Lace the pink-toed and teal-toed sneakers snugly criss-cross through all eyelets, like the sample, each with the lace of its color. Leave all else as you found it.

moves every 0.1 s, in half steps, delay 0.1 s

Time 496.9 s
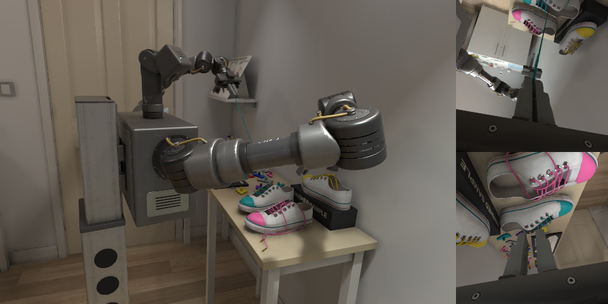C514 R565572483473581553411500455012e562522386 L510516570536559428589501545003e417499614

L502512482503500501500
L508526461508498504500
L517548425515496507500
L523564399520494510500
L525576380523494513500
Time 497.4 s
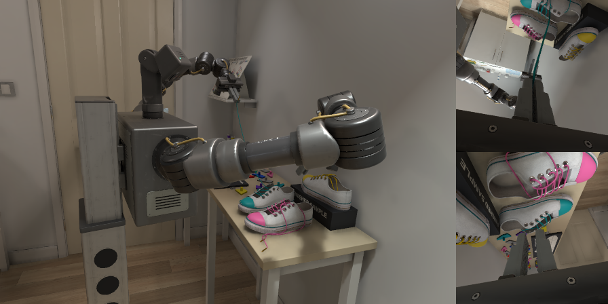C514 R565572483473581552411500455012e562522386 L512522561535565432588501547003e419498613

L525582375525492512500e570452457
L522590385528492514500e581446445
L518602403529494516500e588448436
L508622436534496520500
L502640468539498523500
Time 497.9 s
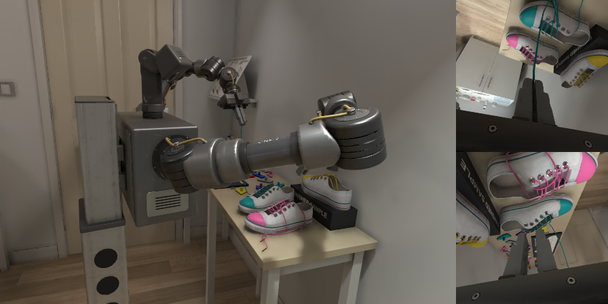C514 R565572483473581553411500455012e562522386 L518544534529582451586500551003e436487603

L498648488543500526500
L499646496544500525500e616486412
L510634505547500526500e622492393
L524618515550502528500e626504379
L543600526550502529500e628520366
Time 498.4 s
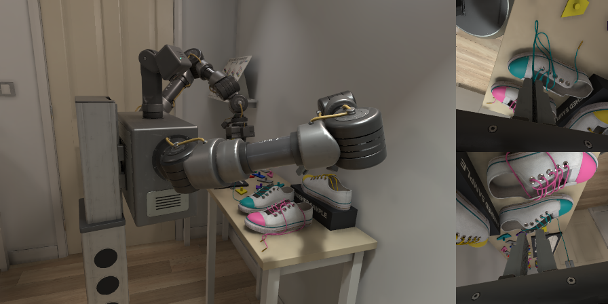C514 R565572483473581552411500455012e562522386 L519578532510598484586500552003e463482583

L555586532550504529500e622534357
L571562529544502525500e609550366
L579544522539502521500e599570386
L569532510529500516500e578574414
L552528503520500510500e558566436
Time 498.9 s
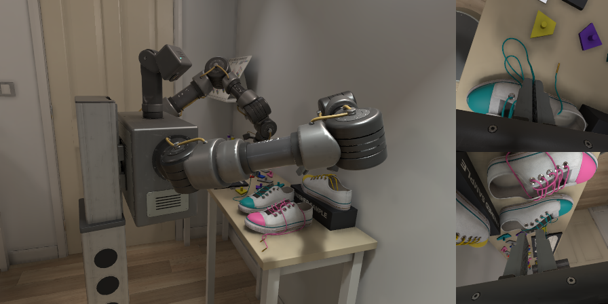C514 R565572483473581553411500455012e562522386 L534595538488597521587500550003e491492552

L529522499513500506500e535546461
L513514495e521530480
L505508496
hold
hold
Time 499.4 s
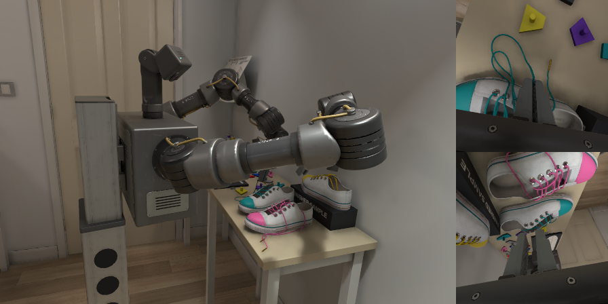C514 R565572483473581552411500455012e562522386 L540599538484595528587500550003e500503543

hold
hold
hold
hold
hold
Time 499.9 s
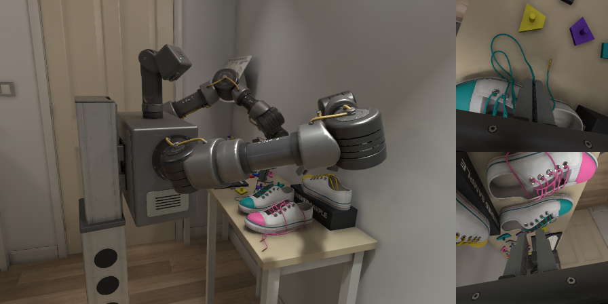C514 R565572483473581553411500455012e562522386 L540599538484595528587500550003e500503543

hold
hold
hold
hold
hold
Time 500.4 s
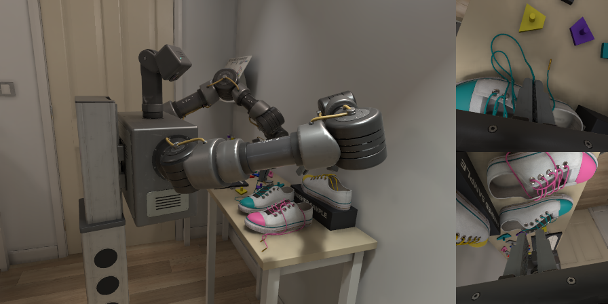C514 R565572483473581553411500455012e562522386 L540599538484595528587500550003e500503543

hold
hold
hold
hold
hold
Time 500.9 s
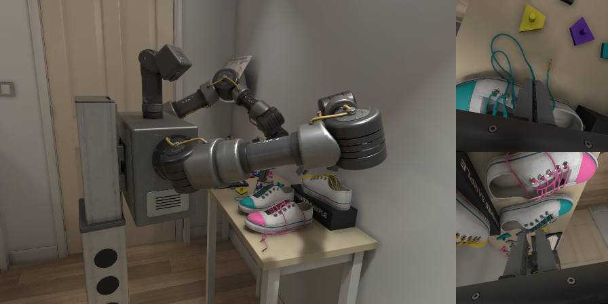C514 R565572483473581553411500455012e562522386 L540599538484595528587500550003e500503543

hold
hold
hold
hold
hold
